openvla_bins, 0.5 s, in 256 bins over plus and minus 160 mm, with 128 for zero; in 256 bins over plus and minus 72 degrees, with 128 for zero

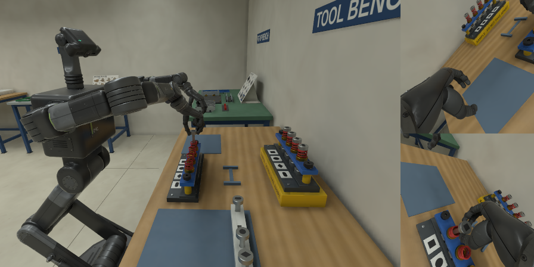R -31 -8 1015, 3 94 35, 87 -20 45, 25, tips 16 26 124, 25 66 126, 6 65 125, -10 43 56, -22 41 51. L -18 -127 1316, 4 94 34, -93 -9 36, 50, tips 15 -14 124, 24 -80 125, 6 -80 125, -10 -40 66, -21 -39 60. Base. Camera 1359, -4 -94 -35

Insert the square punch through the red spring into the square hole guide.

128 132 129 128 128 128 28 128 128 128 128 128 128 128 128 128 128 128 128 128 128 128 128 128 128 128 128 128 133 128 128 128 128 128 128 128 128 128 128 128 128 128 128 128 128 128 128
